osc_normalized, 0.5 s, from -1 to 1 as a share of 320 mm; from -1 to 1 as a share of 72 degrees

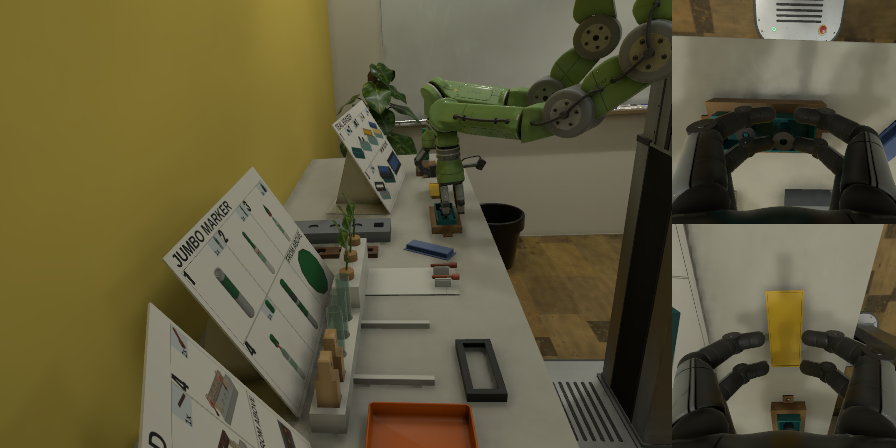R 414 -347 56, 0 0 -100, -100 1 0, 35, tips 18 -26 131, 18 25 131, -18 25 130, -18 -25 130. L 393 -75 38, -7 0 -100, 1 100 0, 17, tips 18 17 130, 18 -16 131, -18 -18 131, -18 17 131. Base. Camera 525 1157 526, 13 -92 -38, -99 -11 -8

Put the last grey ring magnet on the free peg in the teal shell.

[0.000, 0.000, 0.000, 0.000, 0.000, 0.000, 0.44, 0.000, 0.000, 0.000, 0.000, 0.000, 0.000, 0.000, 0.000, 0.000, 0.000, 0.000, 0.000, 0.003, 0.003, -0.036, 0.000, 0.000, 0.000, 0.74, 0.000, 0.000, 0.000, 0.000, 0.000, 0.000, 0.000, 0.003, 0.000, 0.000, 0.000, 0.000, 0.000, 0.000, 0.000]
